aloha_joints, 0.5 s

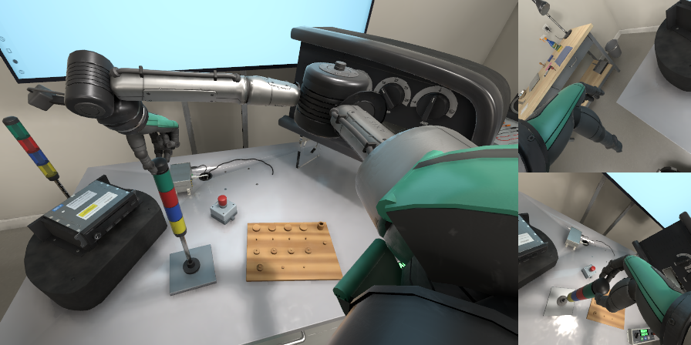R joints 92 38 -84 102 57 -108 103, 511 -166 1196, -1 0 -100, 68 -74 0, 29, tips 16 26 124, 24 71 125, 6 70 125, -10 43 56, -22 42 51. L joints 6 14 -5 119 -9 -96 39, 450 280 1017, -1 0 -100, -82 -57 1, 96, tips 15 12 123, 21 -106 124, 4 -106 125, -13 -107 122, -28 -104 102. Torso joints 415. Base. Head -42 38. Camera 69 -57 1487, 58 -53 -62, -67 -74 1
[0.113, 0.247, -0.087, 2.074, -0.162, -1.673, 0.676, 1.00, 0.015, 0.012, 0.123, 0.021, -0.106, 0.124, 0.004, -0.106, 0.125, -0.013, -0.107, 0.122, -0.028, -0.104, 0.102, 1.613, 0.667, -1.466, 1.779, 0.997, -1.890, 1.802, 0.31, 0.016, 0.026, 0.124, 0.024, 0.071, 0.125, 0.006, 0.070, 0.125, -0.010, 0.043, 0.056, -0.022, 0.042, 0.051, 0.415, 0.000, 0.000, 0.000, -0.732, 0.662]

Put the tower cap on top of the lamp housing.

[0.112, 0.247, -0.086, 2.074, -0.161, -1.673, 0.676, 1.00, 0.015, 0.012, 0.123, 0.021, -0.106, 0.124, 0.004, -0.106, 0.125, -0.013, -0.107, 0.122, -0.028, -0.104, 0.102, 1.614, 0.667, -1.464, 1.780, 0.999, -1.892, 1.801, 0.39, 0.016, 0.022, 0.124, 0.024, 0.075, 0.125, 0.007, 0.074, 0.125, -0.010, 0.044, 0.055, -0.021, 0.041, 0.052, 0.415, 0.000, 0.000, 0.000, -0.732, 0.661]
